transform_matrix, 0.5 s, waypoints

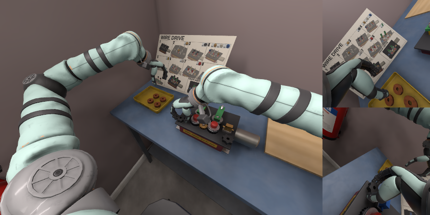R 433 174 79, 0 1 -100, 5 100 1, 26, tips 13 20 105, 20 58 106, 5 59 106. L 553 345 143, 0 1 -100, -97 22 0, 48, tips 13 -9 105, 20 -70 105, 5 -70 106. Base. Camera 192 52 414, 54 47 -70, 55 -83 -13
right matrix: -0.999 0.047 0.002 0.433 0.047 0.999 0.006 0.174 -0.002 0.006 -1.000 0.079; gripper: 0.026; thumb: 0.013 0.020 0.105; index: 0.020 0.058 0.106; middle: 0.005 0.059 0.106
left matrix: -0.223 -0.975 0.001 0.553 -0.975 0.223 0.005 0.345 -0.005 0.000 -1.000 0.143; gripper: 0.048; thumb: 0.013 -0.009 0.105; index: 0.020 -0.070 0.105; middle: 0.005 -0.070 0.106
base: 0.000 0.000 0.000

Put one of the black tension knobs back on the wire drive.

right matrix: -0.999 0.047 0.002 0.433 0.047 0.999 0.006 0.174 -0.002 0.006 -1.000 0.087; gripper: 0.007; thumb: 0.015 0.043 0.097; index: 0.019 0.046 0.102; middle: 0.005 0.049 0.102
left gripper: 0.049; middle: 0.005 -0.070 0.105
